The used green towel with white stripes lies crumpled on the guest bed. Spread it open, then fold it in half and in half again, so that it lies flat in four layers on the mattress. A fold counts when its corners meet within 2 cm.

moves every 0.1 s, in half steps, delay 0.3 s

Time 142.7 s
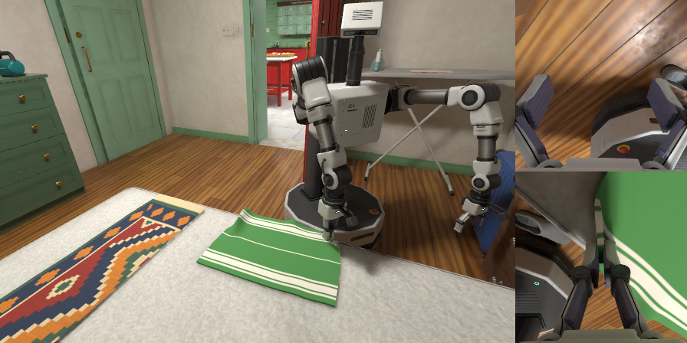C527 R554648421497600500409497458004e538526458 L708680466500600500406500466096e698553495

R490406470502464499500
R489408468502464499500
R489422468502464499500
R488438467500462500500
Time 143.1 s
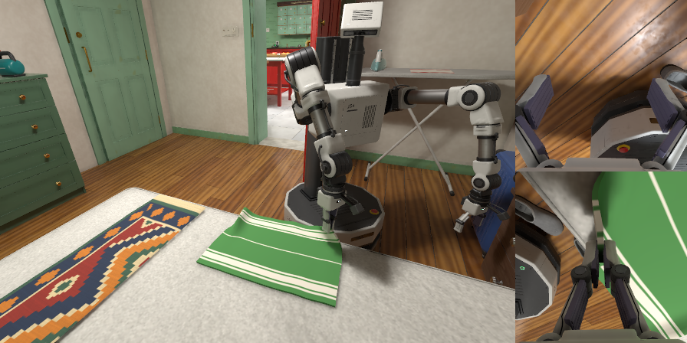C527 R552633416499600500420499440004e532519464 L708679465500600500406500466096e698552495

R489456466502460499500
R488468464503460498500
R488476464504460499500
R488484464503460500500
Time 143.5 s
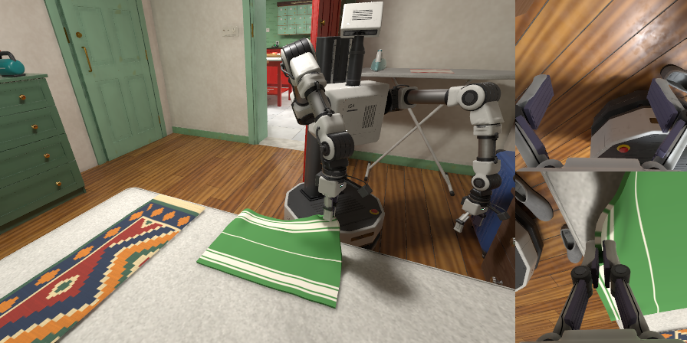C527 R549618409500600500437500422004e530514468 L708679466500600500406500466096e698552495

R487488462503460500500
R487494462504460499500
R487498462504460499500
R487502462502460499500
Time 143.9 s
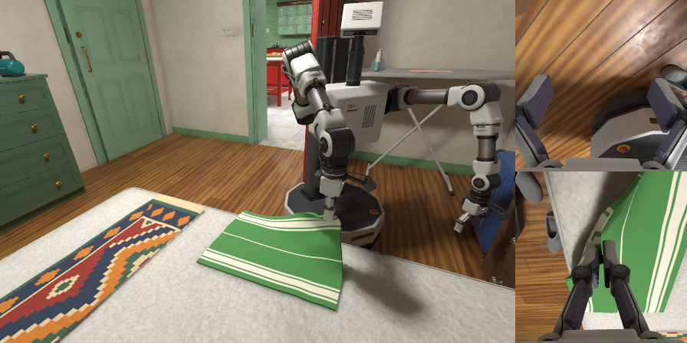C527 R547613402500600503460503408003e532517466 L708679465500600500406500466096e698552495

R487504462502460499500
R487508462502460499500
R487516462503460500500
R486524461501460502500
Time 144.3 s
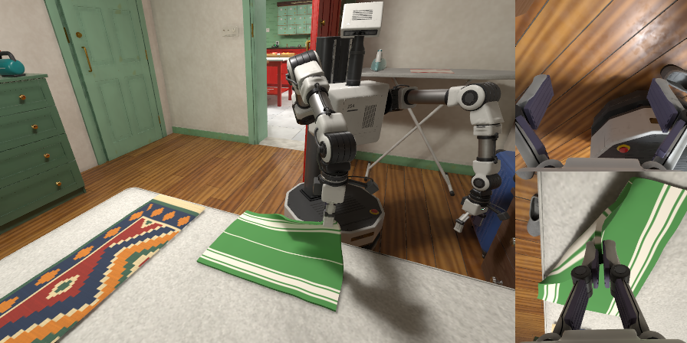C527 R545613394500600506487506401003e534523461 L708680465500600500406500466096e698552495

R486534458495464504500
R486542458491468504500
R486554458488470507500
R485564456488470507500
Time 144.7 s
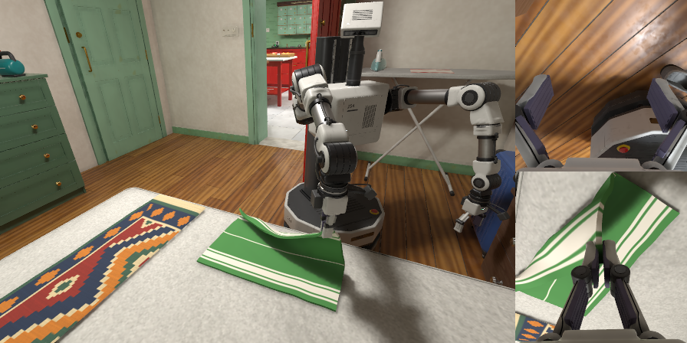C527 R542616386498600509514509401003e538533455 L708679466500600500406500466096e698552495

R485570456488470507500
R486568458488472507500
R490546473491482504500
hold
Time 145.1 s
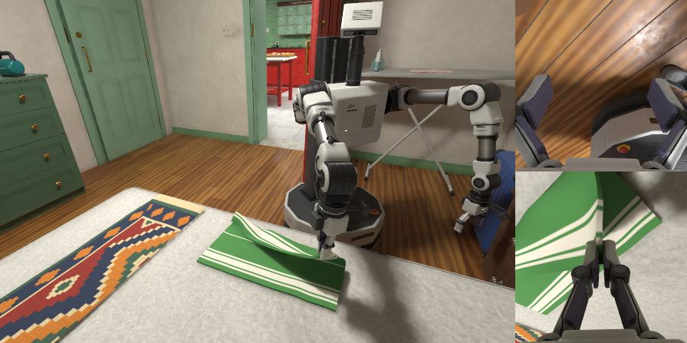C527 R539626377494600502535504406003e541544450 L708679466500600500406500466096e698552495

hold
R502496503497500500500
hold
hold
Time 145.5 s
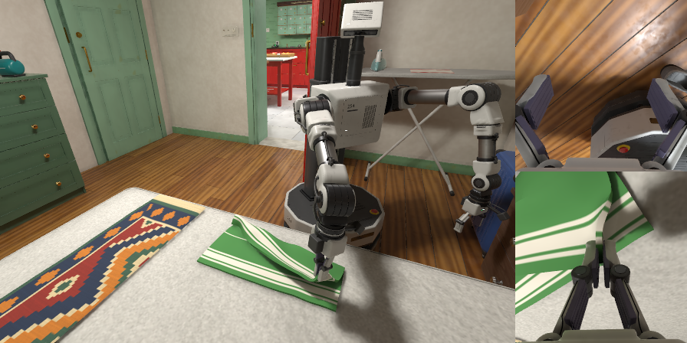C527 R537636371491600497547501412003e542554447 L708680465500600500406500466096e698552495

hold
hold
hold
R506512491493500498500
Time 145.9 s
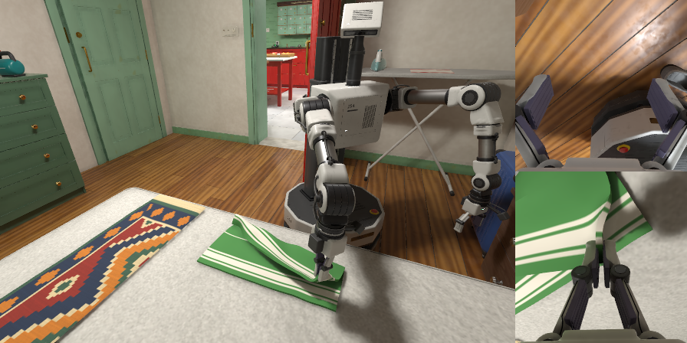C527 R537636371492600496547500412003e542553447 L708680465500600500406500466096e698552495

R512528479486498495500
R516540471484498492500
R517536473483498490500
R513524483
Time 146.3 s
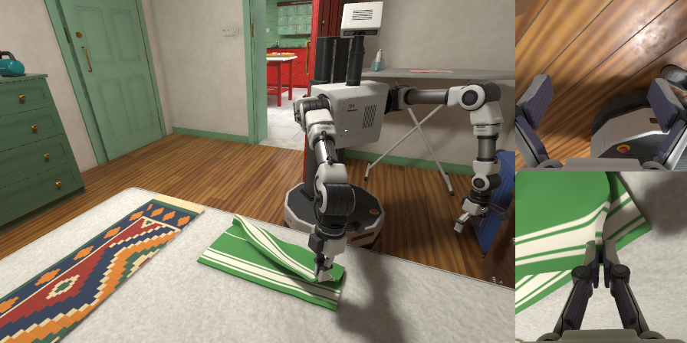C527 R537637370492600494547499411003e542554447 L708679466500600500406500466096e698552495

R505508494493500498500
hold
hold
hold
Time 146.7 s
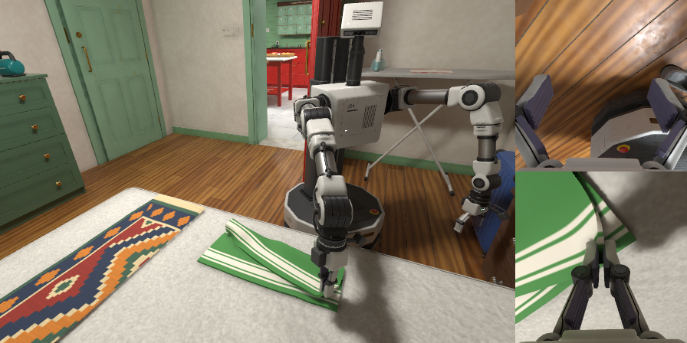C527 R540645365497599485547488413003e543560446 L708680465500600500406500466096e698552495

hold
hold
R501496504
R503496498500500500533
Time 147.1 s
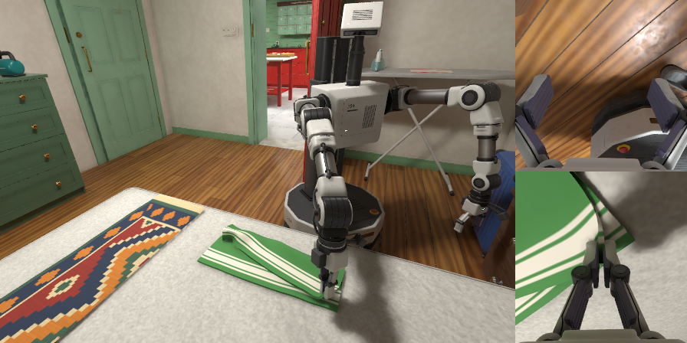C527 R540645364498599484547487413003e543560446 L708679465500600500406500466096e698552495

R510494483
R517490473496498501540
R519484471488498501535
R515482479484498502500
R506486491
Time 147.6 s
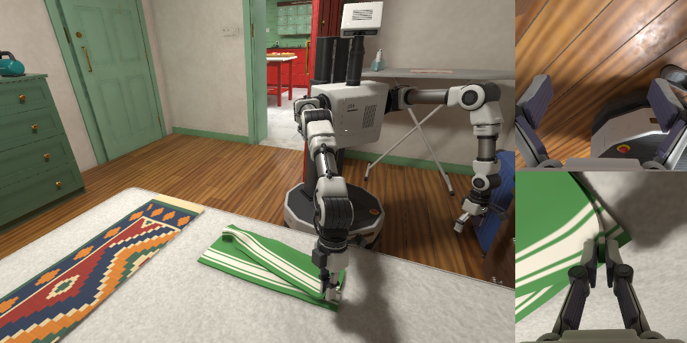C527 R541644363498599484547487413017e544563446 L708679466500600500406500466096e698552495

hold
hold
hold
R496462511502510499500
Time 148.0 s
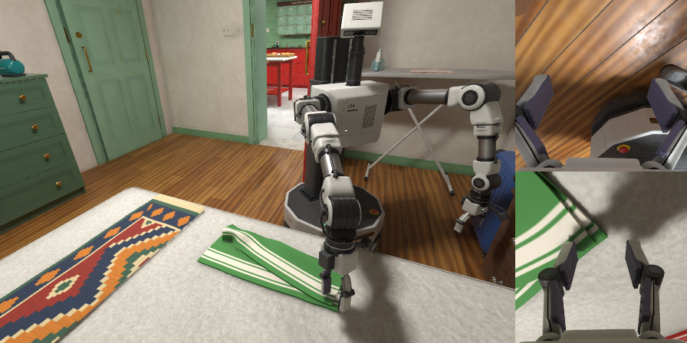C527 R543642358497597477548481414052e546563446 L708679466500600500406500466096e698552495

R489430518505520496500
R469422528506528495500
R449446538508532494500
R427472546508536494500
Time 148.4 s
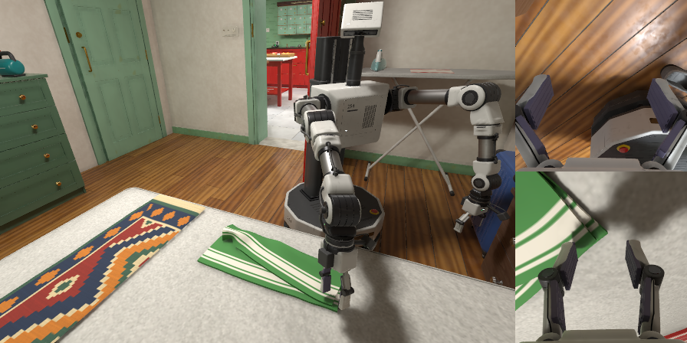C527 R543638359497597478545482412052e545561446 L708680465500600500406500466096e698552495

R414486551510540493500
R407494556511540494500
R406496555509540496503
R407494556509540496500
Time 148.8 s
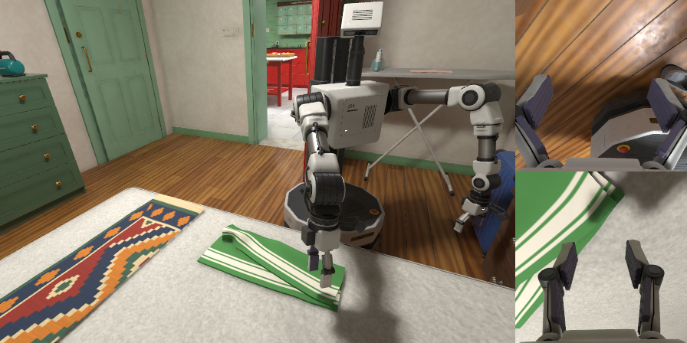C527 R532629366496598483523484404052e538549449 L708680466500600500406500466096e698552495

R404494556509540496500
R404494556511540494500
R404496556511540494500
R406496557510542497500
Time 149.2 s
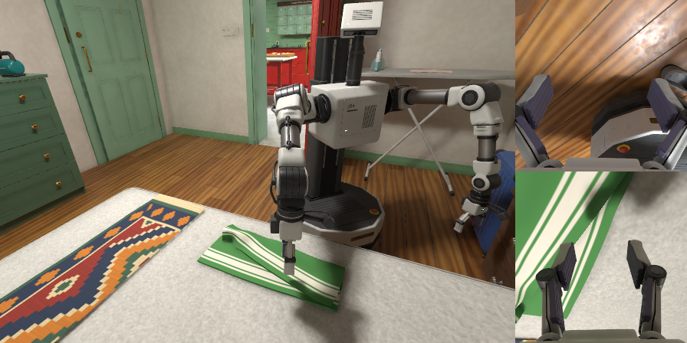C527 R514629376497599490496490401055e524544453 L708680466500600500406500466096e698552495

R406496557510542497500
R409500555509540496500
R410508557508540497500
R413516557506542498500
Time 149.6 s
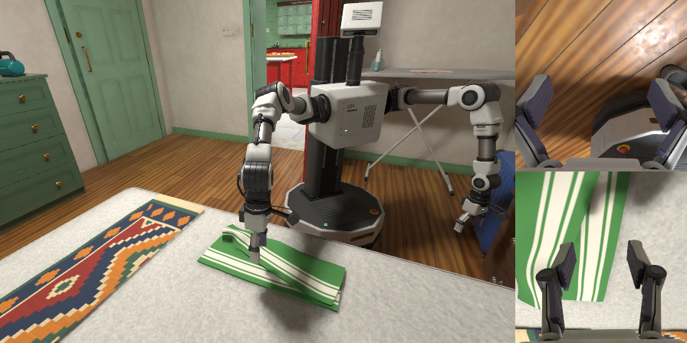C527 R495628386499600497469496405055e510543459 L708679465500600500406500466096e698553495

R416518557506542498500
R417520556506540498500
R417522556506540498500
R416522557506542498500
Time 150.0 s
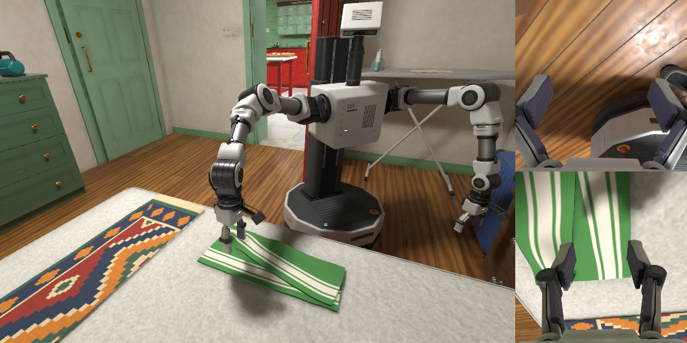C527 R478631396502600501444502417055e497546466 L708679466500600500406500466096e698553495

R422520553505538496500
R450512537503526498500
R479504518
hold
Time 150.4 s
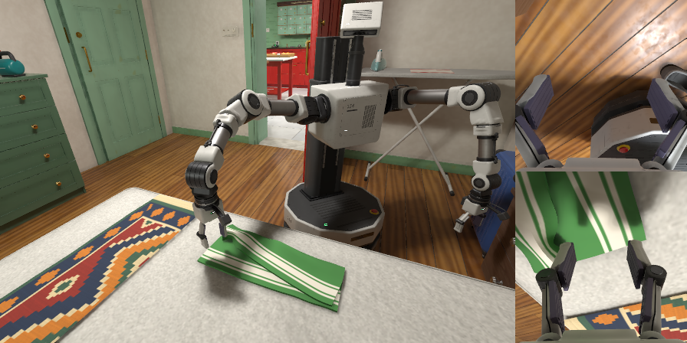C527 R461635407505600504424506436055e487551472 L708679465500600500406500466096e698553495

hold
hold
R508518511
R518536521
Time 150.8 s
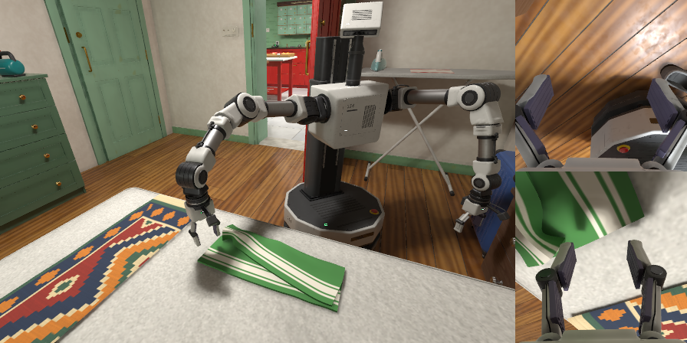C527 R456637410506600504419507442055e484554475 L708680466500600500406500466096e698553495

R527536530
R531516532
R535504531501500502500
R537502533505500504500
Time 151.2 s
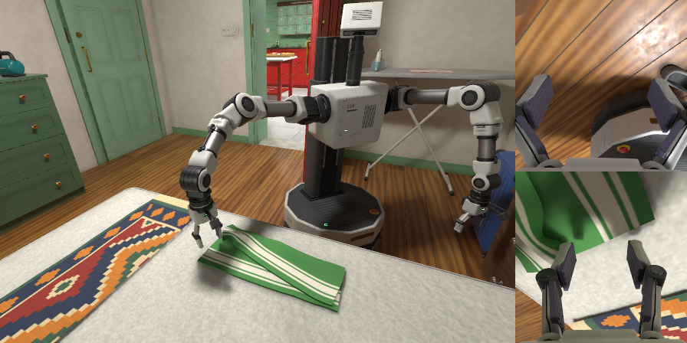C527 R458642412506600505419507442055e483554476 L708680465500600500406500466096e698553495

R535502531510500507500
R533502531512500509500
R523500521
R511500512504500502500
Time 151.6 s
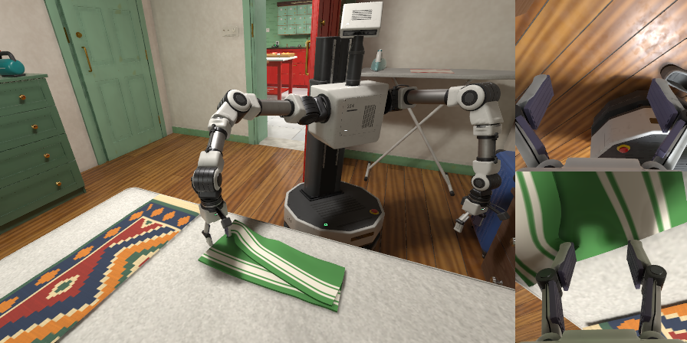C527 R465644418504600506419507442055e477553483 L708679466500600500406500466096e698553495

hold
hold
R501496504
hold
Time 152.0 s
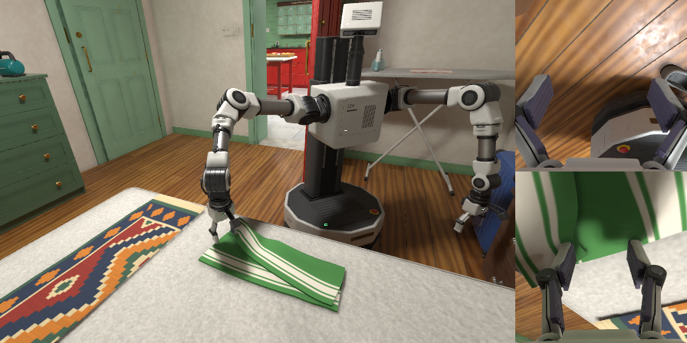C527 R468644420500599511419506442055e476552484 L708679466500600500406500466096e698553495

hold
hold
R505486516507510500500
R511476529512518499500
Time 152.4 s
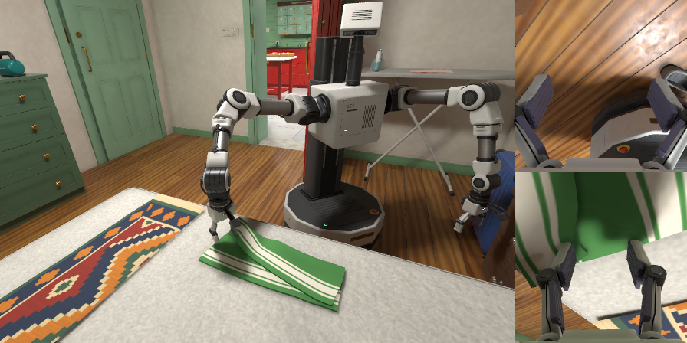C527 R468644421500599511419507442055e477552484 L708679466500600500406500466096e698553495

R522480536511518502500
R527492533508510501500
R525508524504504502500
R515520514501500504500
R507528510498500507500
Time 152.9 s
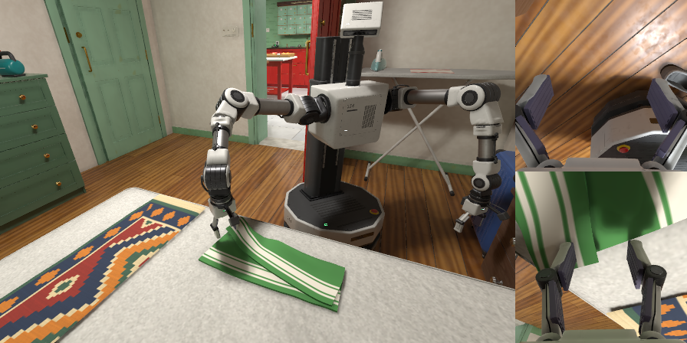C527 R470642424501599516414509450055e475552486 L708679466500600500406500466096e698553495

R502528506498500507500
R500520503
hold
R500504503498498501500
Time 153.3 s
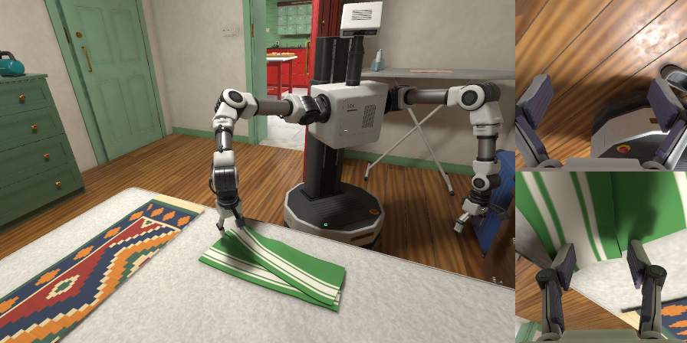C527 R474645427499598518413507452055e474553487 L708680466500600500406500466096e698553495

hold
hold
hold
R508500507500500500490
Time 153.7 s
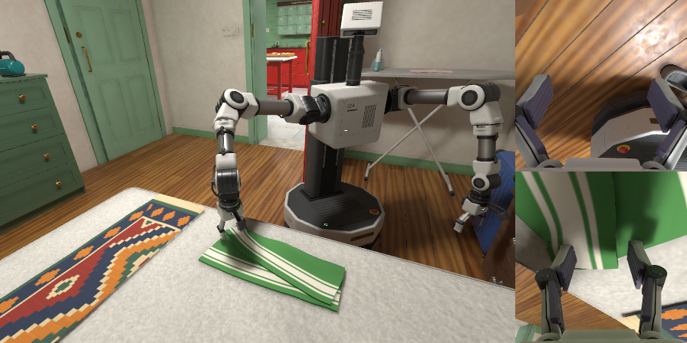C527 R474647427497599517413505451056e474553486 L708680466500600500406500466096e698553495

R516496511500500500490
R522496513500500500490
R523498515500500500490
R522496516500500500490
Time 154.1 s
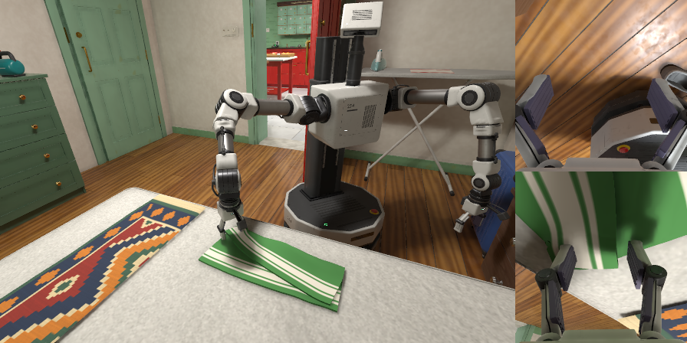C527 R474647427497599516413505451053e474554487 L708680466500600500406500466096e698553495

R520496517500500500490
R514498512500500500490
R508498507500500500490
R501500504500500500490
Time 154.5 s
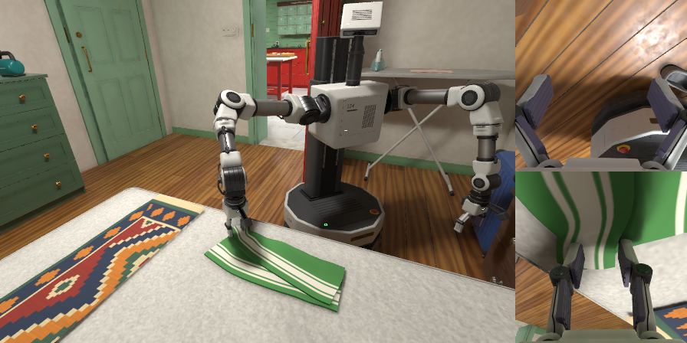C527 R478646429496599516413505451036e472555490 L708680465500600500406500466096e698553495

R501500504500500500490
R499500506500500500490
R500498503500500500495
R500500503500500500495
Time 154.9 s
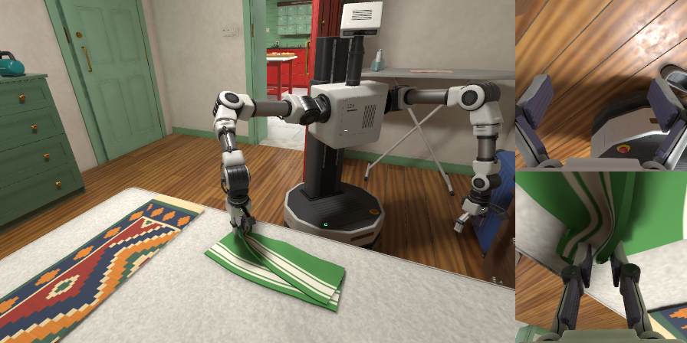C527 R480646430496599516413505451019e471556491 L708680466500600500406500466096e698553495

hold
R498500504
hold
hold
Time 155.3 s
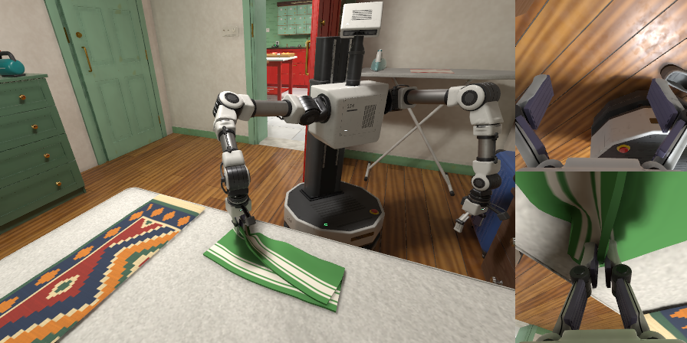C527 R480646431496599516413505451006e471556491 L708679466500600500406500466096e698553495

R500500503500500500490
R495484496500502497500
R487458485503506490500
R478438474505508484500
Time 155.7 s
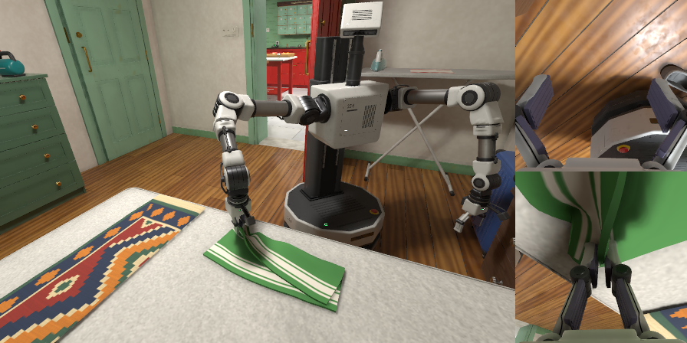C527 R480646431497599516413505451006e471556491 L708680466500600500406500466096e698553495

R477430469506508481500
R477438465504508485500
R475454463500508487500
R473476460495508494500
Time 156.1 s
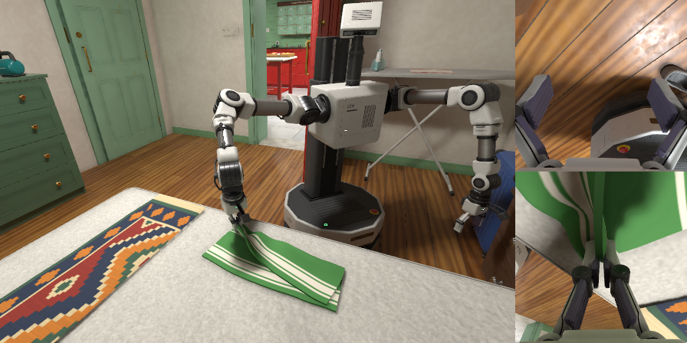C527 R477640428503598518412511454003e472553489 L708679465500600500406500466096e698553495

R472492459490508500500
R470506455486506505500
R470516455485506506500
R468522454485508506500
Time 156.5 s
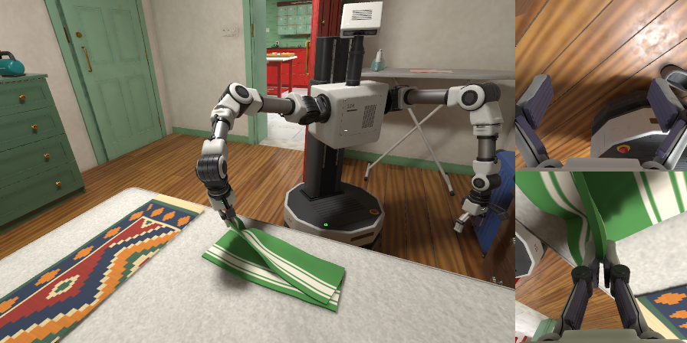C527 R473631420513597519411520459003e480548482 L708679466500600500406500466096e698553495

R467524452483508507500
R473520463488506507500
R486510481492504506500
hold
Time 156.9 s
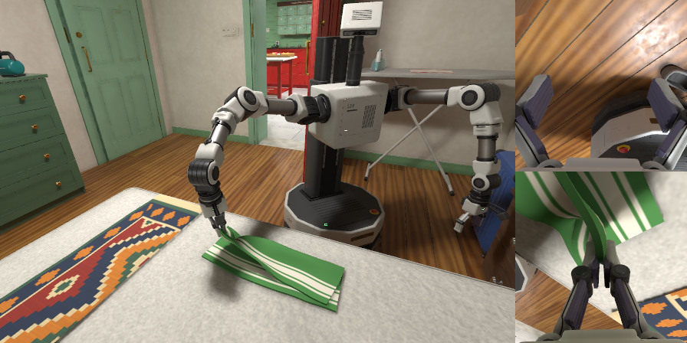C527 R467634411511599510409514461003e485550474 L708679466500600500406500466096e698553495

hold
hold
hold
hold
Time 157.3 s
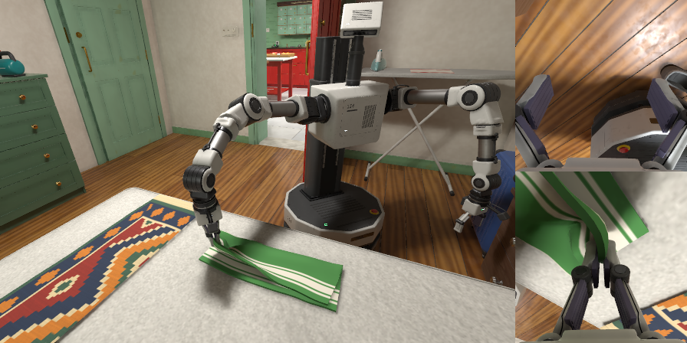C527 R463637405508600504408509463003e488553471 L708679465500600500406500466096e698553495

R498500507500486500500
R496502508500472500500
R494502509500462500500
R493502508498460501500
R494502509498460501500
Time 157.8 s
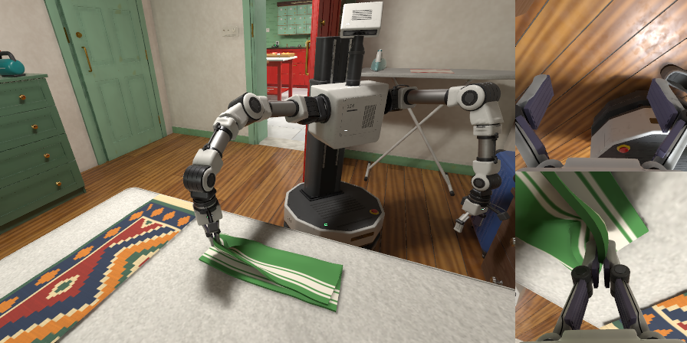C527 R463637406507600504408509461003e488553471 L708679466500600500406500466096e698553495

R494506509500460500500
R496508508500460500500
R495512506500462500500
R495520506500462500500
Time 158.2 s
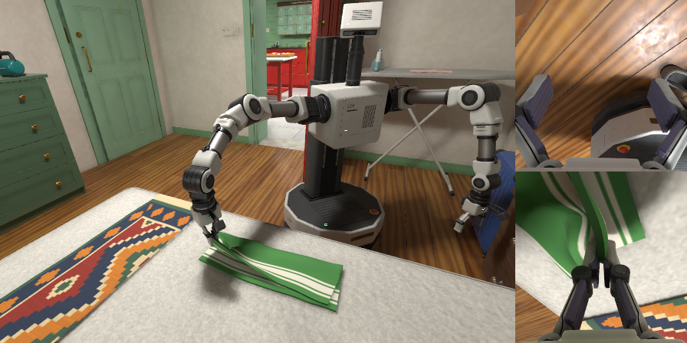C527 R462638407506600506422508438003e488554471 L708679465500600500406500466096e698553495

R494528505500462500500
R498520504498474501500
R498510504
hold
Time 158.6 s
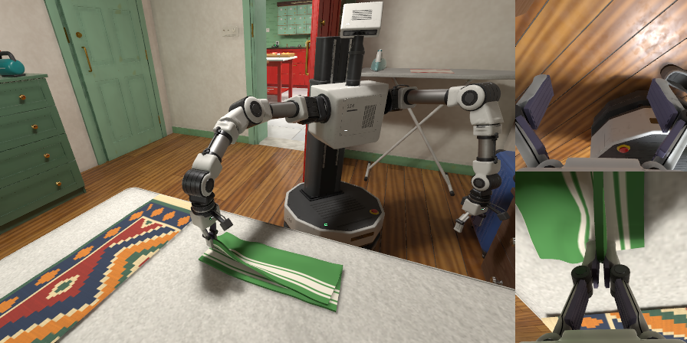C527 R460641408505600508441509420003e489556469 L708679466500600500406500466096e698553495

R499506506
R501506504
hold
hold
